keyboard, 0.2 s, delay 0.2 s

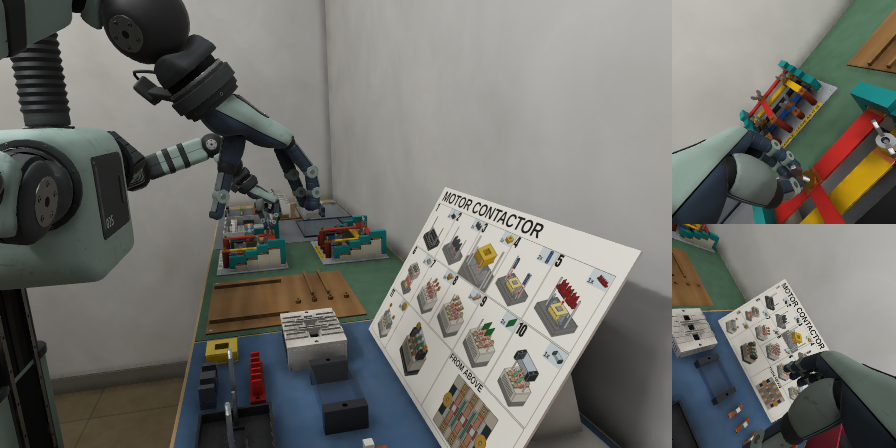R -82 90 480, -1 100 0, 89 1 46, 81, tips 13 -10 103, 18 89 104, 3 90 105, -11 90 102. L -207 301 1297, 0 100 -1, -97 0 -23, 6, tips 12 -29 104, 20 -46 105, 4 -49 105, -9 -36 47. Base. Camera 394, -1 23 97, 100 4 0

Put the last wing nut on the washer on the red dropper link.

L> f1 l1 x6
